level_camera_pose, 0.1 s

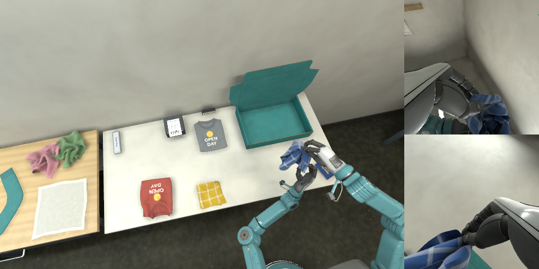R 352 848 331, -44 64 63, -38 -77 52, 0, tips 14 39 125, 22 49 125, 4 50 126. L 411 1043 322, -32 -81 48, -94 24 -22, 12, tips 15 -33 125, 21 -60 125, 4 -61 125. Base. Camera 1344, -5 90 42, 100 5 0
R588712333456564563462423552000t500500500i500500500m500500500 L603761330468419548406524478012t500500500i500500500m500500500 B500500500

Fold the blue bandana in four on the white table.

Rt502512496i499493497m501496498 L603761330468419548406524478004t500495500i500505500m500504500
